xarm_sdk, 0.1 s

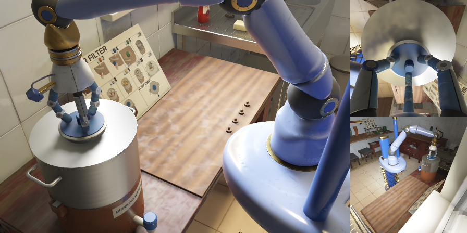R 413 389 339, 1 -1 -100, 94 -34 1, 45, tips 0 -31 147, 26 15 147, -27 15 147. Base. Camera -148 672 805, 54 -57 -62, -73 -68 -1
arm.set_servo_cartesian([412.7, 388.8, 339.0, 179.2, 0.6, 69.9])
arm.set_gripper_position(270)
arm.move_thumb(0.0, -30.9, 146.7)
arm.move_index(26.1, 15.2, 147.1)
arm.move_middle(-26.6, 15.5, 147.0)
base.move(0.0, 0.0, 0.0)

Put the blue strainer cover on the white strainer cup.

arm.set_gripper_position(287)
arm.move_thumb(0.0, -32.0, 146.6)
arm.move_index(27.7, 15.9, 147.1)
arm.move_middle(-28.1, 16.2, 147.0)
base.move(0.0, 0.1, 0.0)
